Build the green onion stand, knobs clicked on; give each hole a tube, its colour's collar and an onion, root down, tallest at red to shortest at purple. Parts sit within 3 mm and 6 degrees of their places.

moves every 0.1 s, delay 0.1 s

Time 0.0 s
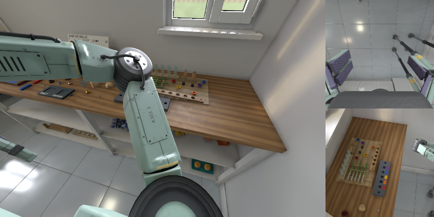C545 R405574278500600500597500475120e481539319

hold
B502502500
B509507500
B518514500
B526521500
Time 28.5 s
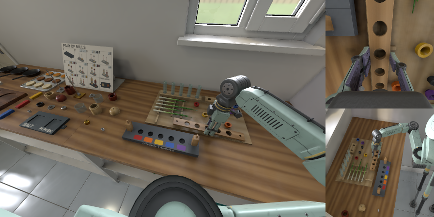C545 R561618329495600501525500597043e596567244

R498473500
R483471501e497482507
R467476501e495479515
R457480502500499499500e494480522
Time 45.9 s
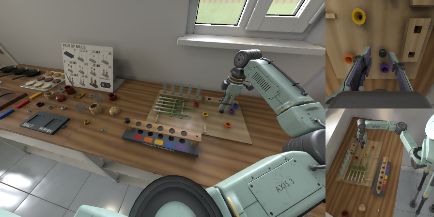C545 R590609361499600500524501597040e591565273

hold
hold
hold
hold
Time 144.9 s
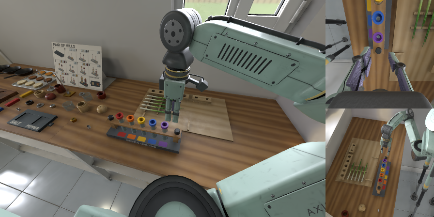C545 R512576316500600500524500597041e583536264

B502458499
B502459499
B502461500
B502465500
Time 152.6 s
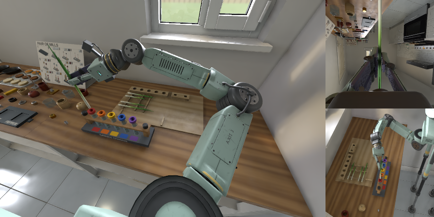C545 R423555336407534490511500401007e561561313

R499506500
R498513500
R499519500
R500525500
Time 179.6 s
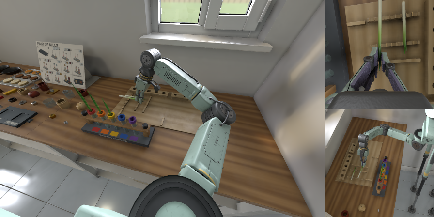C545 R469603368465594499540515591007e556583319

R499480482474525504500e497496502
R498479481474526504500e501494500
R499478480474526504500
R500476480473527504500
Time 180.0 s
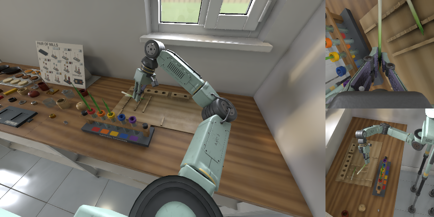C545 R469593360455587480567547558007e556580319

R499476479473526505500
R498476479474526505500
R498476480474526504500e518499487
R499475479473526504500
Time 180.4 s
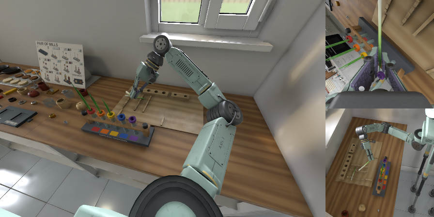C545 R468583351440573469576565506007e562581315

R499476480474526504500
R499476481474526505500
R499476480474526505500
R499475480473527505500e525499473
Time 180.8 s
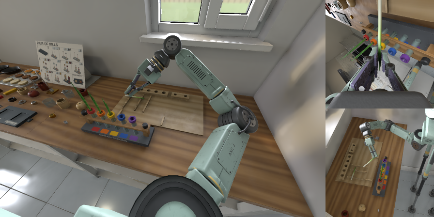C545 R467572343423557471564562454007e571582307

R499476481474526505500e527494470
R499476481473526505500e527494467
R499478481473526504500e523494468
R498477483474526504500e520496470
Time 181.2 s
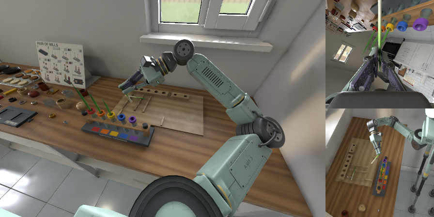C545 R467562334411543484534538414007e582579293

R497481484474526505500e519495468
R495485486475525505500e517483466
R488490487480520504500e511473472
R481494488486514503500
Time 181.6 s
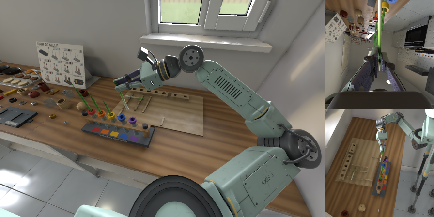C545 R464556328406535503499506400007e589572280

R486499492493506501500
hold
R500500500
R500500501500500501500
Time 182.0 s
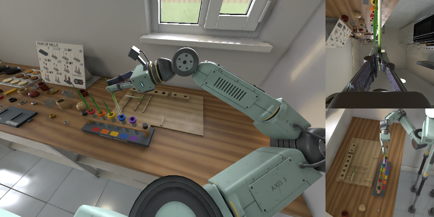C545 R460556326406535506493500400007e589568278

hold
R500500500
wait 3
R500499499
hold
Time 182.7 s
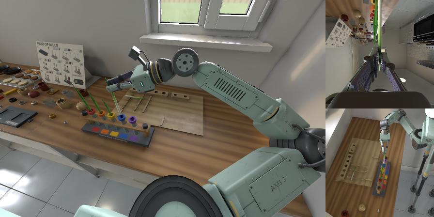C545 R460555326406534506493500400007e589568278

R500500500
hold
hold
R499506500
R499513501
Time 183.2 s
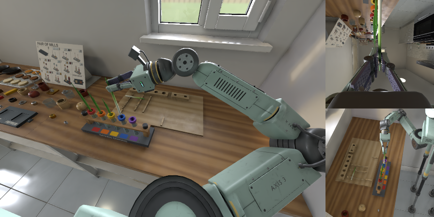C545 R460556326406534506493500400007e589569278

R499520501
R500524500
R500533500
R500541500e504518493
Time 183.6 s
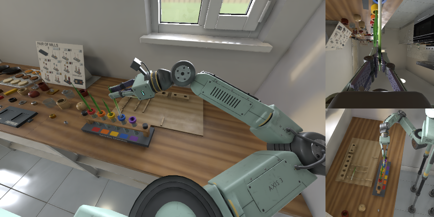C545 R460567326406534506493500400007e590575277

R500545500
R500541500
R500532499
R500520500
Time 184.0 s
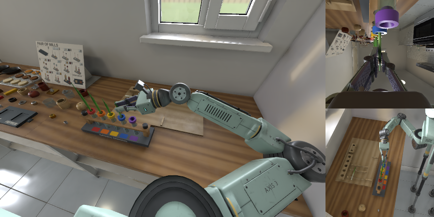C545 R460584326406533506493500400007e592583275

R501509500
hold
hold
hold
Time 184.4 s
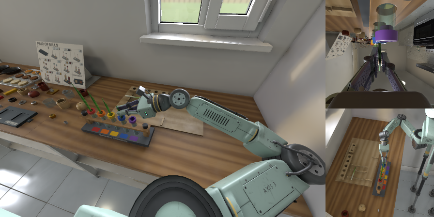C545 R460586326406534506493500400007e592584274

R499499500500500499513
hold
R500500500500500500500
hold
